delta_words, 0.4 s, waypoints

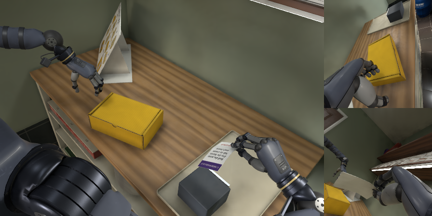R 221 531 456, -55 41 73, -25 -91 33, 0, tips 15 41 123, 23 52 125, 5 52 124, -10 43 56, -22 42 51. L -279 618 800, -3 100 1, -99 -3 14, 65, tips 15 -7 124, 21 -87 125, 4 -87 125, -12 -88 122, -27 -89 109. Base. Camera 1653, 2 66 75, 100 -3 0

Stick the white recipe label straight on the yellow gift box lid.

R left 105 down 17 away 118 tipaway 1 ccw 9t502513495i499493497m500492495r500500500l500500500 L up 1 open 1t500501500i500500500m500500500r500500500 B500500500
